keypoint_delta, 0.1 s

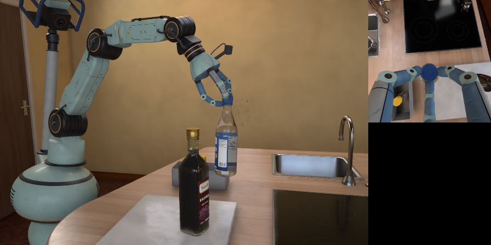R 116 82 917, 50 84 -19, -70 27 -66, 25, tips 0 -24 146, 19 12 146, -12 7 145. Camera 1320, 0 16 99, 100 2 0

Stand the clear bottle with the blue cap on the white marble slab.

R475525466488504485508496506t500518492i481481486m518490488
